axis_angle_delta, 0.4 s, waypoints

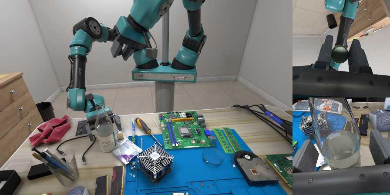R 819 -138 836, 77 63 -9, 64 -77 0, 94. L 726 -78 1094, -10 -65 -75, 69 -59 42, 30. Camera 1205 115 1205, -85 -20 -49, -20 98 -5

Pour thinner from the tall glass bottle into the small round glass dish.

right position: 0.0 0.0 0.0; gripper: 5.6
left gripper: 0.0
